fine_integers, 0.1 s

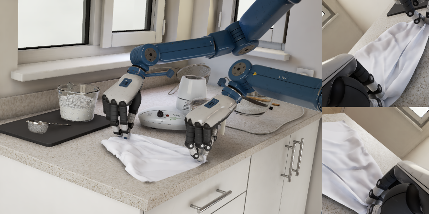R 366 -706 21, -1 0 -100, 100 5 -1, 0, tips 22 56 177, 34 73 178, 9 72 178, -14 57 87, -29 56 78. L 366 -410 21, -1 1 -100, -88 47 2, 0, tips 21 -54 177, 33 -70 178, 9 -71 178, -14 -57 86, -30 -57 77. Camera 1674 309 532, -81 -54 -24, -57 82 8
36619,-70604,2142,-21581,-22751,86,0,2176,5645,17695,3426,7348,17845,923,7165,17845,-1354,5678,8655,-2943,5631,7793,36555,-41048,2125,16112,-26858,-204,0,2133,-5383,17699,3347,-7049,17822,871,-7074,17827,-1372,-5740,8605,-2992,-5740,7736

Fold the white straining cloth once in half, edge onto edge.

36458,-70596,1787,-21562,-22719,107,0,2207,6625,17420,3278,6847,17662,857,6550,17566,-1454,5778,8254,-2943,5731,7493,36514,-40969,1813,16120,-26849,-232,0,2169,-6530,17330,3200,-6555,17645,819,-6465,17558,-1372,-5840,8205,-2972,-5799,7525
